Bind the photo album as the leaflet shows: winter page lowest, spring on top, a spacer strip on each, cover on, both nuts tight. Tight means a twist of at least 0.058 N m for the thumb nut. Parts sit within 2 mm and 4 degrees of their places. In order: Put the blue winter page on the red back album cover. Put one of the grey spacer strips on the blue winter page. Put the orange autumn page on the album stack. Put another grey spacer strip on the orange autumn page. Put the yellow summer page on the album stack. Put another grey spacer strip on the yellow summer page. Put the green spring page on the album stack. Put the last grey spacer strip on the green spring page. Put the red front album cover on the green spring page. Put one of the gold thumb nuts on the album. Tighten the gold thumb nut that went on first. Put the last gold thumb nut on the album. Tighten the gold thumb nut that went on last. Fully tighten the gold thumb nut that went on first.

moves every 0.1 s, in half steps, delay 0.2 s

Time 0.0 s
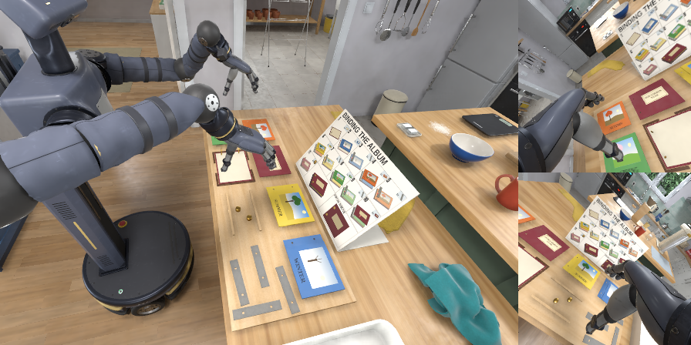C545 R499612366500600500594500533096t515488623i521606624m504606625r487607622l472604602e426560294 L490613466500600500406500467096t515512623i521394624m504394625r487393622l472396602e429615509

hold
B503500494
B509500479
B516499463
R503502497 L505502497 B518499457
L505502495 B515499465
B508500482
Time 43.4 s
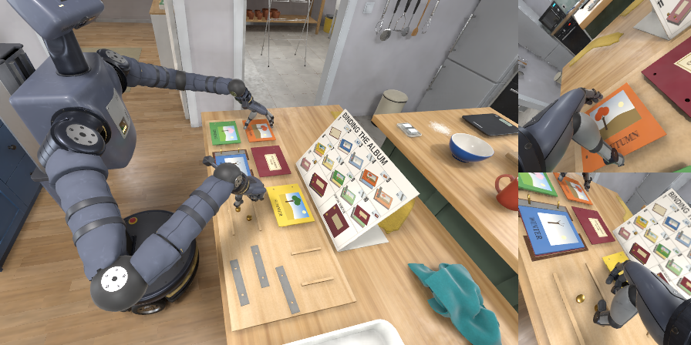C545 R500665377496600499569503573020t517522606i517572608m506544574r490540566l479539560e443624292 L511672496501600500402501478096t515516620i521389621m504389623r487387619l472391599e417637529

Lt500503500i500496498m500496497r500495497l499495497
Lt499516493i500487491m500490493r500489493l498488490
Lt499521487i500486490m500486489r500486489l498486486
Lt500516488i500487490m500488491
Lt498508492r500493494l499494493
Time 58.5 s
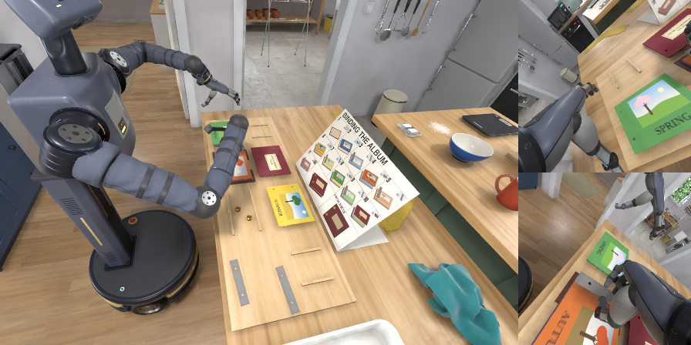C545 R480673453498600500478499598010t518529607i518563608m507544566r490541559l479541554e470641355 L466657512501600500402501478096t515535607i521371608m505370609r487370605l470376584e373614549

hold
hold
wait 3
R502496501501500498500
R503494503
R502496501501502498500
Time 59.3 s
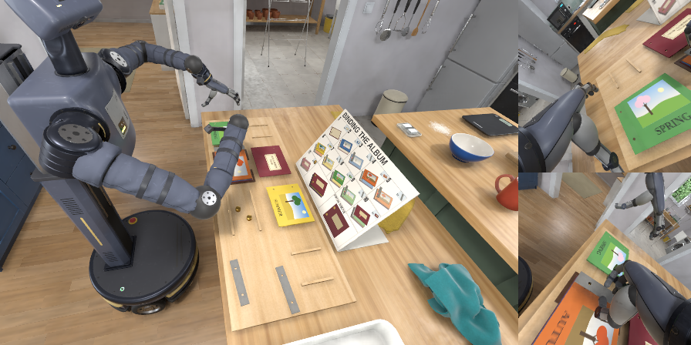C545 R480673453498600500478500598010t518529607i518563608m507544566r490541559l479541554e470641355 L466658512501600500402501478096t515535607i521371608m505370609r487370605l470376584e373615549

R501502502
R500506500
R500508500
R502508499
R500508500
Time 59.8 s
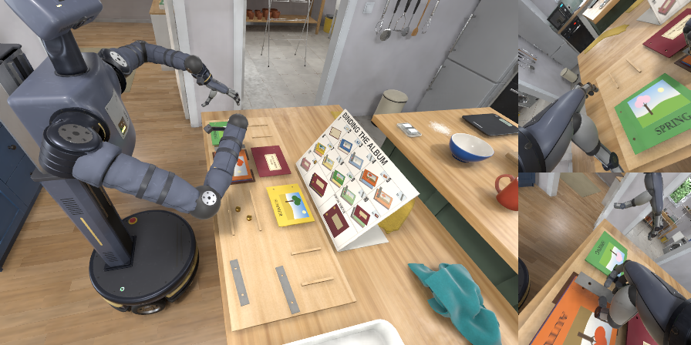C545 R480673453499600501479499598010t518529607i518563608m507544566r490541559l479541554e470641355 L466658512501600500402501478096t515535607i521371608m505370609r487370605l470376584e373615549

R500508500
R499510498
R499510498
R499508498t498502498r499501499
R500508500
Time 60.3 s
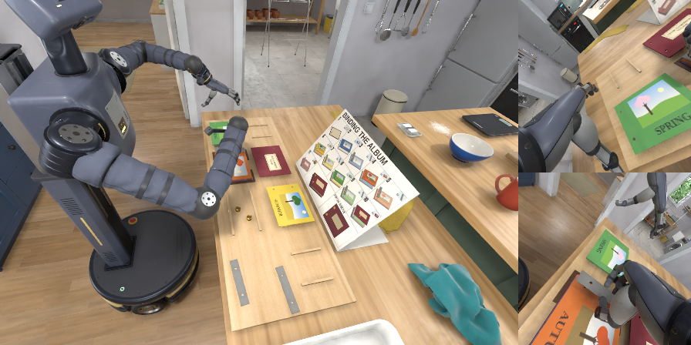C545 R480676453499600501479499598010t518529607i518563608m507544566r490541559l479541554e470642354 L466658512501600500402501478096t515535607i521371608m505370609r487370605l470376584e373615549

R500510500
R500510500
R500508500
hold
hold
